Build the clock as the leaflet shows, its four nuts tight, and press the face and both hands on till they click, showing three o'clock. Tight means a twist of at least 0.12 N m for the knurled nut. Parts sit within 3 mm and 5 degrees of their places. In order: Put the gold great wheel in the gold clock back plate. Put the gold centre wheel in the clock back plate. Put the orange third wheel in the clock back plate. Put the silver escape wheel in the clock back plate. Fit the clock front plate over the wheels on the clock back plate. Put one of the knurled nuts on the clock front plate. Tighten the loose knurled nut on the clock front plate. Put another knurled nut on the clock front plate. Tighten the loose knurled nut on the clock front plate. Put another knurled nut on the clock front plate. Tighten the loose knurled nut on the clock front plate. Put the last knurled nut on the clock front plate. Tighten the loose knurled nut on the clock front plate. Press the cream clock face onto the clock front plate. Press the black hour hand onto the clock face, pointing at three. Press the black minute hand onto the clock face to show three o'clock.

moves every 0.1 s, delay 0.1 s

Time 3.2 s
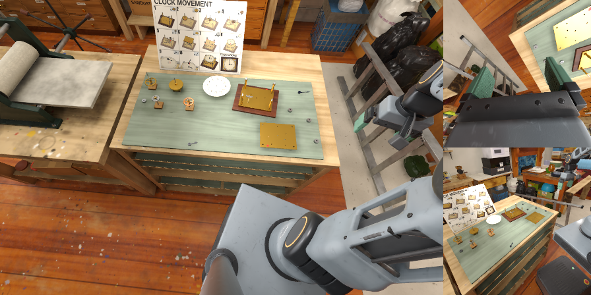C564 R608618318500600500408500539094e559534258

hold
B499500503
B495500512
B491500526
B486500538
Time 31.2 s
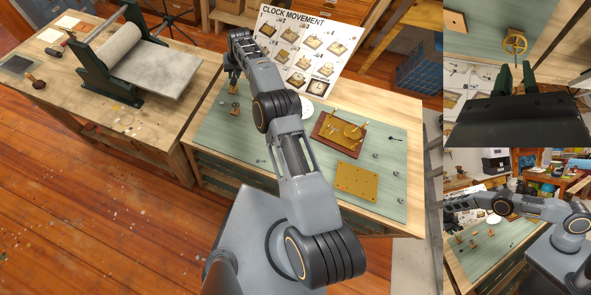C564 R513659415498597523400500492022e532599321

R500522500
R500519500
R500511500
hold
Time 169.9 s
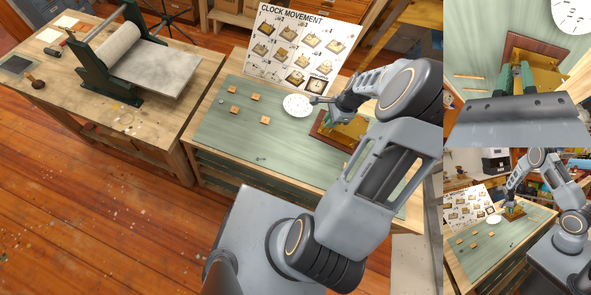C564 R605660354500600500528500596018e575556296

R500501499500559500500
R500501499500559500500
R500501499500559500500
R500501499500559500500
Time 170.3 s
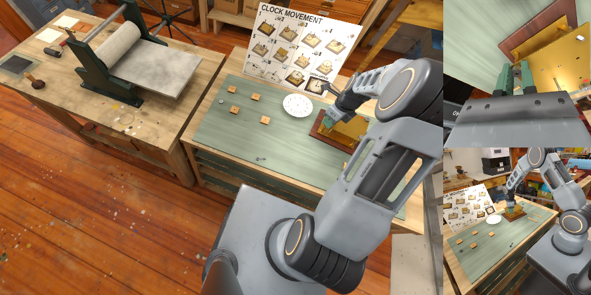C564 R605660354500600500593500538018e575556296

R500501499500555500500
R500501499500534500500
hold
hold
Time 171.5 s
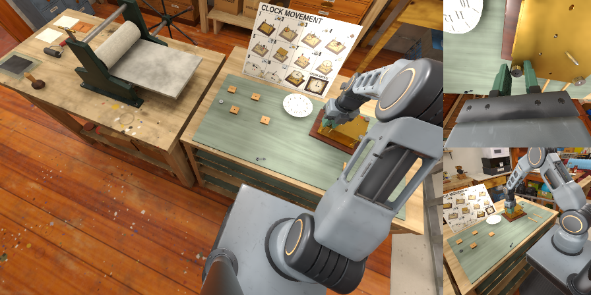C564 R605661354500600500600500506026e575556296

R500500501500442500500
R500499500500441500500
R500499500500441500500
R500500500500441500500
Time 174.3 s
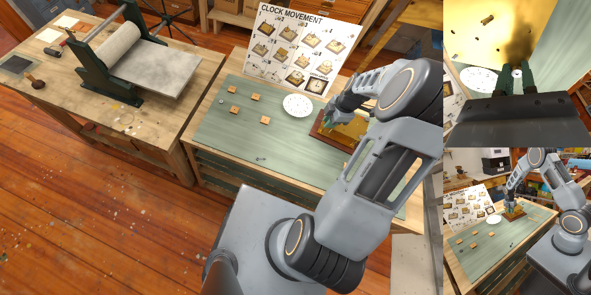C564 R605661354500600500472500404018e575556296

R500500499500559500500
R500500499500559500500
R500500499500559500500
R500500499500559500500
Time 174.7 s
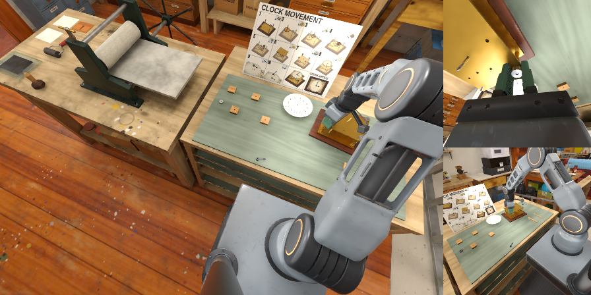C564 R605661354500600500407500462018e575556296

R500500499500559500500
R500500499500558500500
R500500499500558500500
R500500499500559500500
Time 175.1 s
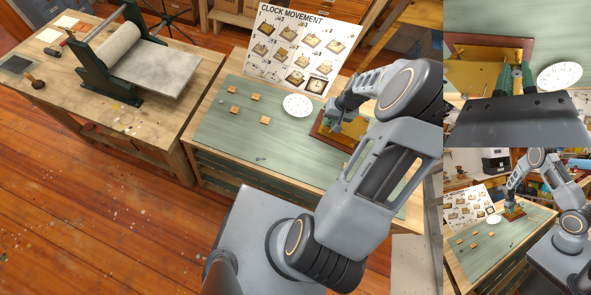C564 R605661354500600500413500549018e575556296

R500500499500559500500
R500500499500559500500
R500500499500559500500
R500500499500559500500
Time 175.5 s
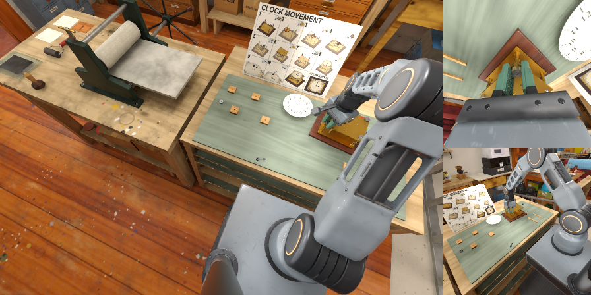C564 R605661354500600500484500599018e575556296

R500500500500559500500
R500500500500558500500
R500500500500558500500
R500500500500559500500
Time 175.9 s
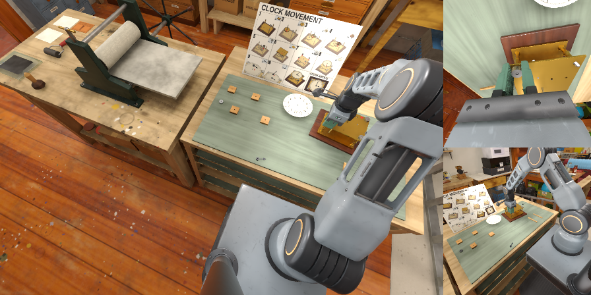C564 R605661354500600500567500574018e575556296

R500500500500559500500
R500500500500559499500
R500500500500555499500
R500500500500534500500
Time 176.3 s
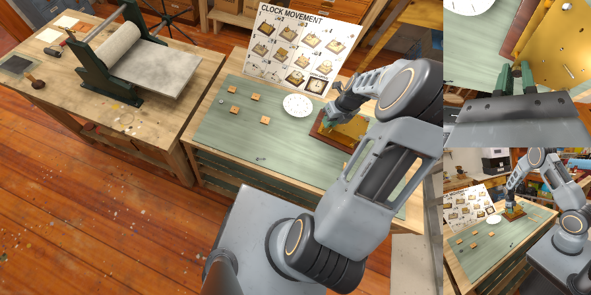C564 R605661354500600500600500494018e575556296

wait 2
R500500500500500500500
hold
R500500500500500500515
R500500500500497500507
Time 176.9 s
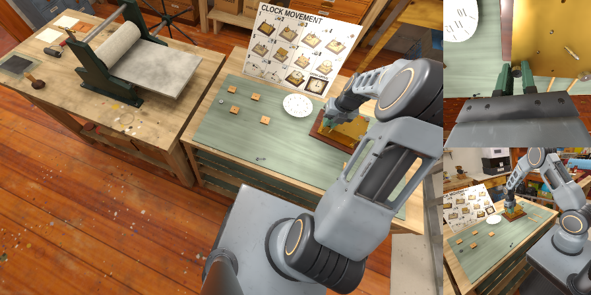C564 R605661354500600500597500475018e575556296

R500500500500490500500
R500500500500471500500
R500500500500452500500
R500500500500443500500
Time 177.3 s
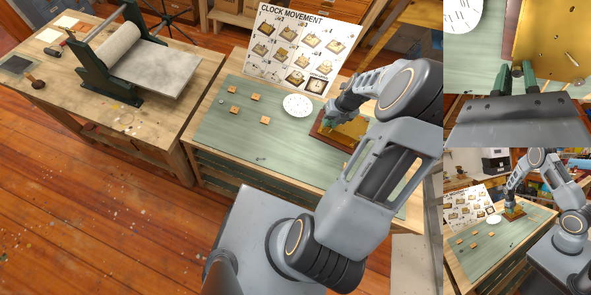C564 R605661354500600500600500506025e575556296

R500500500500441500500
R500500500500441500500
R500500500500442501500
R500500500500442501500
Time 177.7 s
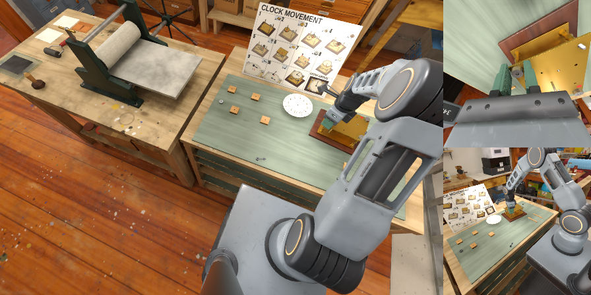C564 R605661354500600500558500582025e575556296

R500500500500441500500
R500500500500441500500
R500500500500441500500
R500500500500442500500
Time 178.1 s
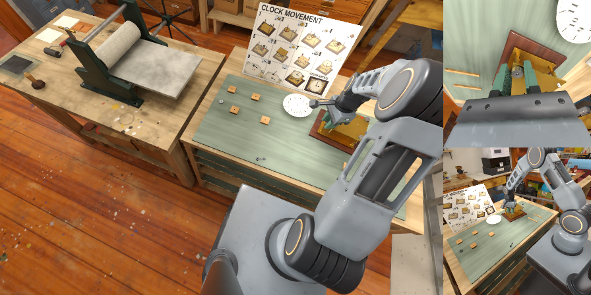C564 R605661354500600500472500596025e575556296

R500500500500442500500
R500500500500441500500
R500500500500441500500
R500500500500441500500
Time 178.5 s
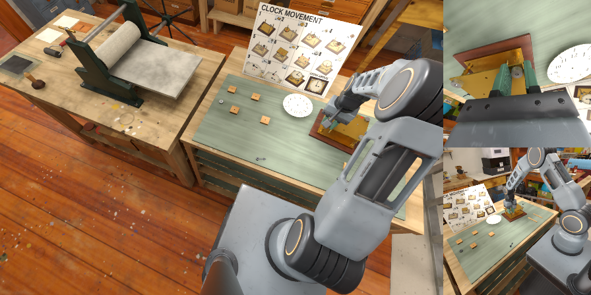C564 R605661354500600500407500538025e575556296

R500500500500441500500
R500500500500442500500
R500500500500442500500
R500500500500441500500
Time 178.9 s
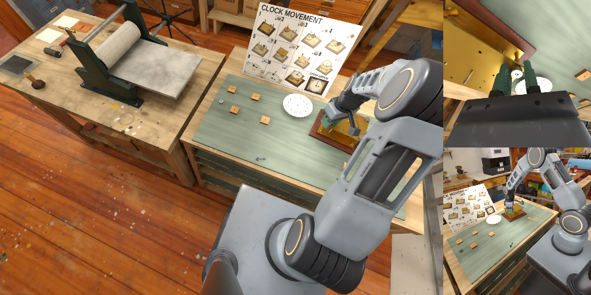C564 R605661354500600500413500451025e575556296

R500500500500441500500
R501500500500441500500
R500499500500441500500
R500499500500442500500
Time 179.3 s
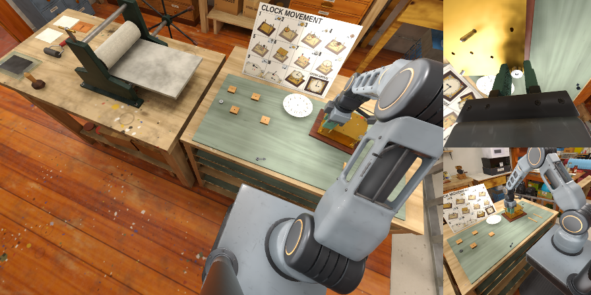C564 R605661354500600500484500401025e575556296

R500500500500446500475
R500500500500469500500
R500500500500498500500
R500500500500527500500
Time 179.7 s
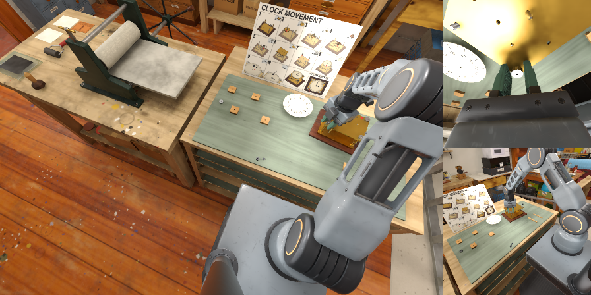C564 R605661354500600500542500409025e575556296

R500500500500548500500
R500500500500557499500
R500500499500559499500
R500500499500559500500
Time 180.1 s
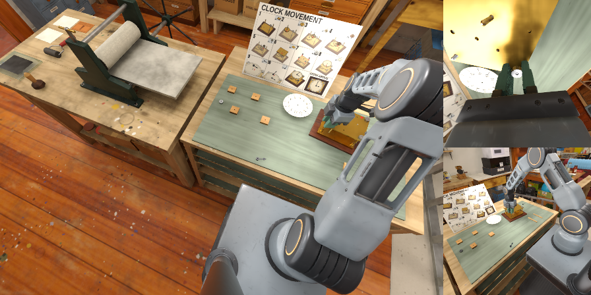C564 R605661354500600500483500401019e575556296

R500500499500559500500
R500500499500559500500
R500500499500559500500
R500500499500559500500
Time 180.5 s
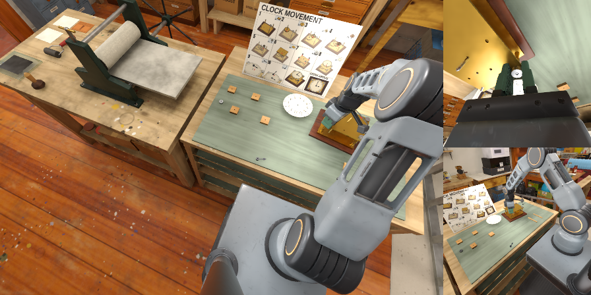C564 R605661354500600500407500462019e575557296

R500501499500558500500
R500501499500558500500
R500501499500559500500
R500501499500559500500
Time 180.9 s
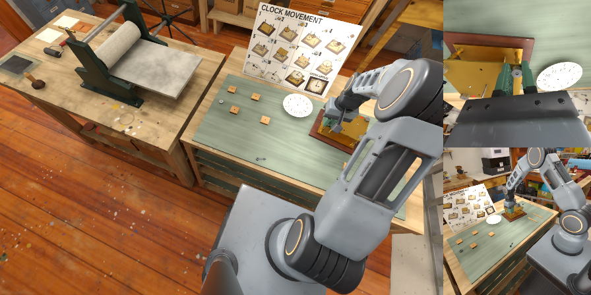C564 R605661354500600500413500549019e575557296

R500501499500559500500
R500501499500559500500
R500501499500559500500
R500501499500559500500
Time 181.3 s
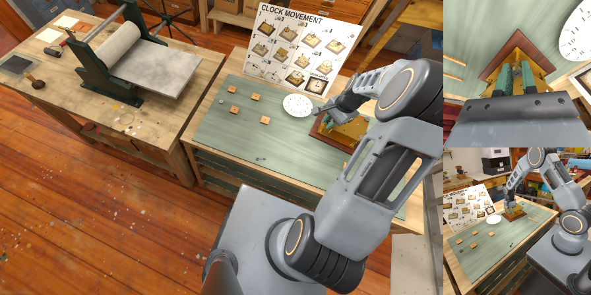C564 R605661354499600500484500599019e575557296

R500501500500558500500
R500501500500558500500
R500501500500559500500
R500501500500559500500
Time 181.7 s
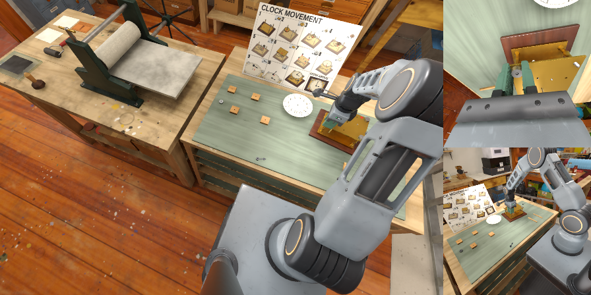C564 R605661354500600501567500574019e575556296

R500501500500559500500
R500501500499559500500
R500501500499554500500
R500501500500533500500
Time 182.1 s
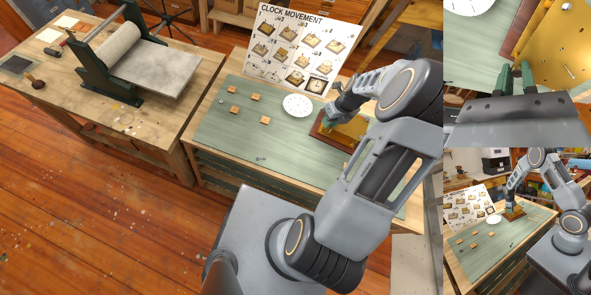C564 R605661354500600500600500494019e575556296

R500501500500512500500
hold
hold
R500501500500496500514
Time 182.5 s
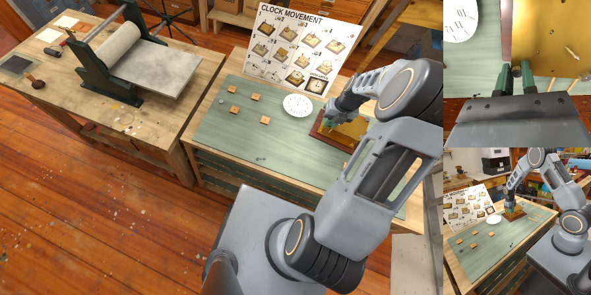C564 R605661354500600500597500474019e575556296

R500501500500490500507
R500501500500471500500
R500501500500451500500
R500500500500442500500
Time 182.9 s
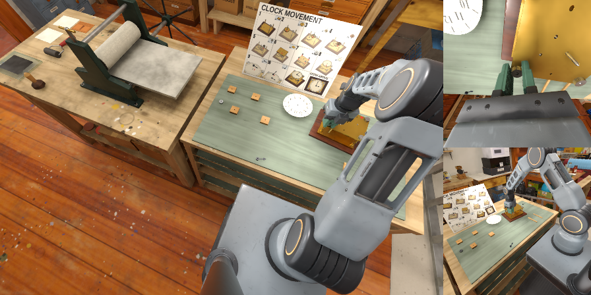C564 R605661354500600500600500505026e575556296

R500500500500441500500
R500500500500441500500
R500500500500441500500
R500500500500441500500
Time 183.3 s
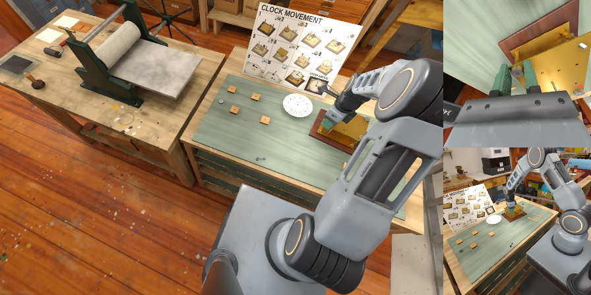C564 R605661354500600500558500582026e575556296

R500500500500441501500
R500500501500441501500
R500500500500441500500
R500500500500442500500
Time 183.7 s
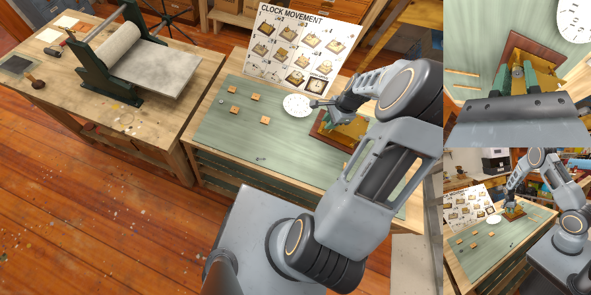C564 R605661354499600500472500596026e575556296

R500500500500442500500
R500500500500441500500
R500500500500441500500
R500500500500442500500
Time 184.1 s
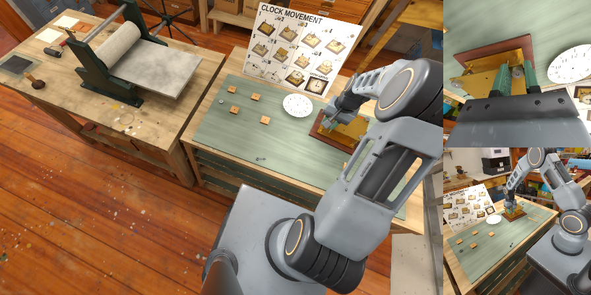C564 R605661354500600500407500538026e575557296

R500500500500442500500
R500500500500441500500
R500500500500441500500
R500500500500441500500
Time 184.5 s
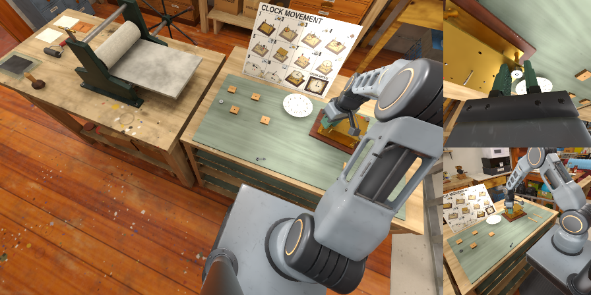C564 R605661354500600500413500451026e575556296

R500500500500441500500
R500500500500442500500
R500500500500442500500
R500500500500441500500
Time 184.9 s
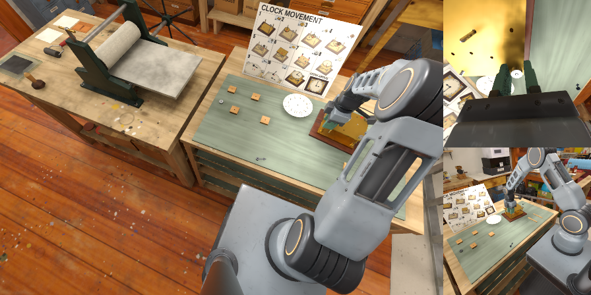C564 R605661354500600500484500401026e575556296

R500500500500446500474
R500500500500469500500
R500500500500497500500
R500500500500526500500
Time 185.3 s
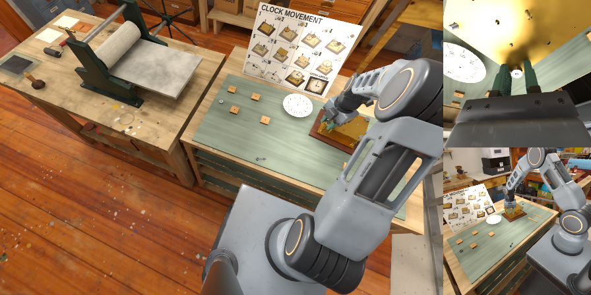C564 R605661354500600500543500410020e575556296

R501500500500547500500
R501500500500556500500
R501500500500557500500
R501500500500557500500
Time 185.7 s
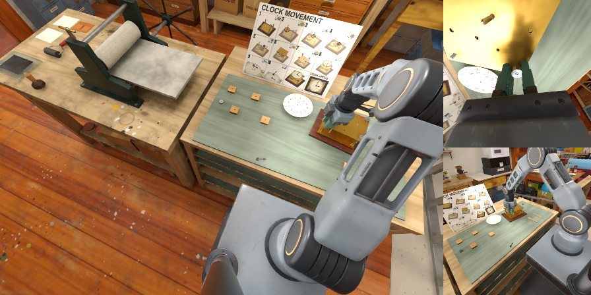C564 R605661354500600500485500401018e575557296

R500500499500557500500
R500500499500557499500
R500500499500556500500
R500500499500556500500
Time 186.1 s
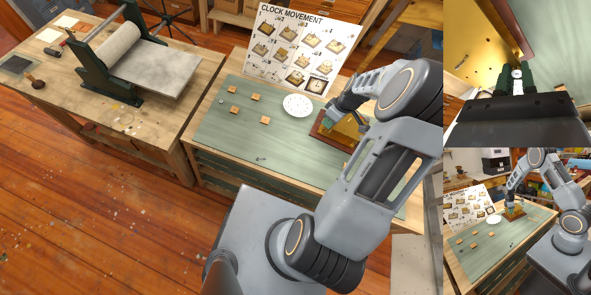C564 R605661354500600500410500457018e575556296

R500500499499557500500
R500500499500557500500
R500500499500557500500
R500500499500557500500
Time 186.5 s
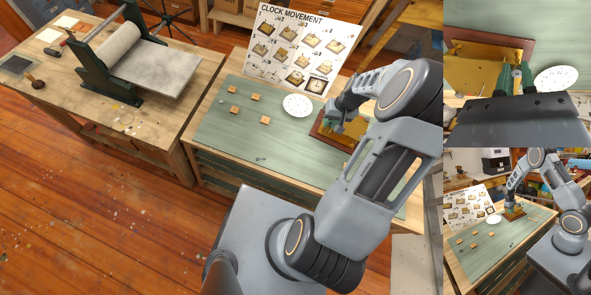C564 R605661354500600500409500541018e575557296

R500500499500557500500
R500500499500557500500
R500500499500556500500
R500500500500556500500
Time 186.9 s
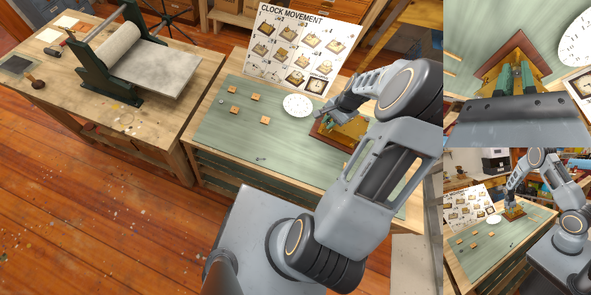C564 R605661354500600500472500596018e575557296

R500500500500557500500
R500500500500557500500
R500500500500557500500
R500500500500557500500
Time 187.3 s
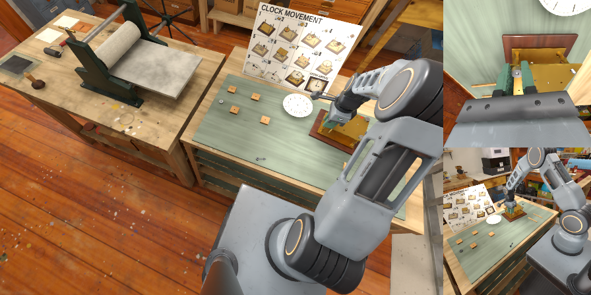C564 R605661354500600500555500584018e575557296

R500500500500557500500
R500500500500558500500
R500500500500554500500
R500500500500534500500
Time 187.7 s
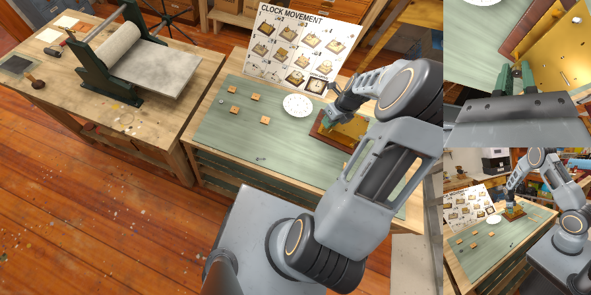C564 R605661354500600500597500523020e575557296

hold
hold
hold
R500500500500497500515
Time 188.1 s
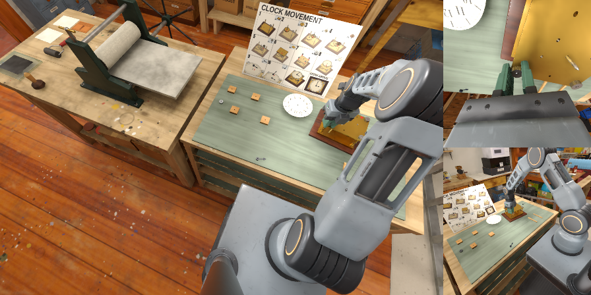C564 R605661354500600500600500494018e575557296

R500500500500491500507
R500500500500475500500
R500500500500459500500
R500500500500453500500
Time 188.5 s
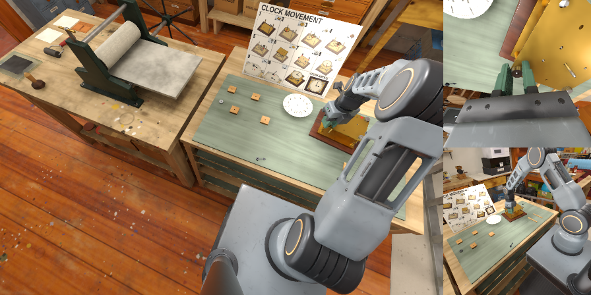C564 R605661354500600500596500529025e575557296

R500500500500452500500
R500500500500452500500
R500500500500452500500
R500500500500452500500
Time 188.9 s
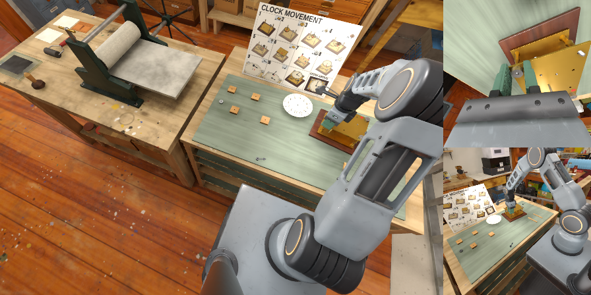C564 R605661354500600500552500585025e575557296

R500500500500456500475
R500500500500475500500
R500500500500499500500
R500500500500521500500
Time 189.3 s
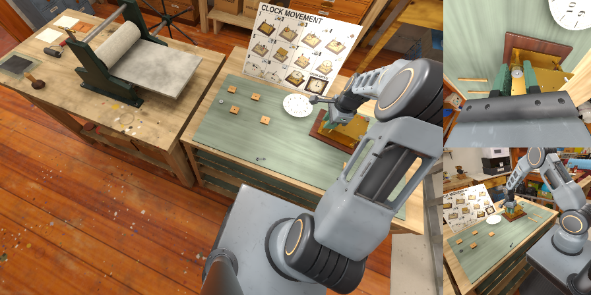C564 R605661354500600500517500598025e575556296

R500500500500536500500
R500500500500542500500
R500500500500544500500
R500500500500544500500
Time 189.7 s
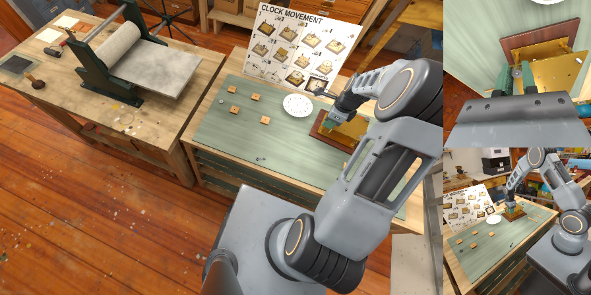C564 R605661354500600500570500572019e575557296

R500500500500541500500
R500500499500525500500
R500500499500509500500
hold
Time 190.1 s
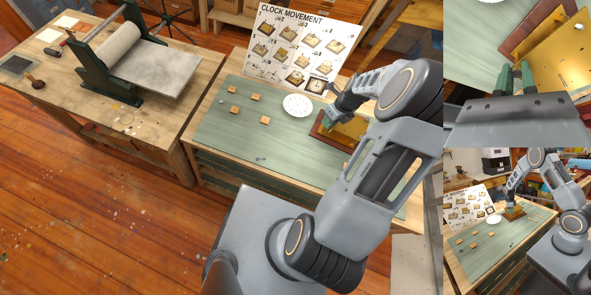C564 R605661354500600500591500541019e575556296

R500500500500501500500
R500500500500501500515
R500500500500501500509
hold
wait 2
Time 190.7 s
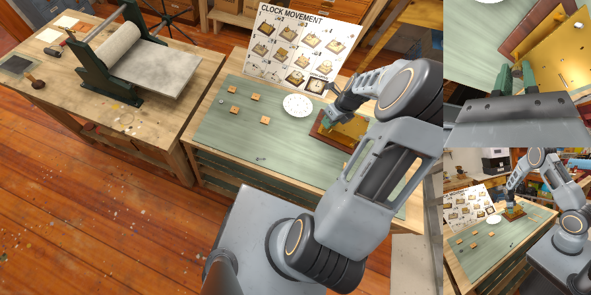C564 R605661354500600500592500540031e575557296

hold
R500499500
R499492502500498500500
R496486506500493500507
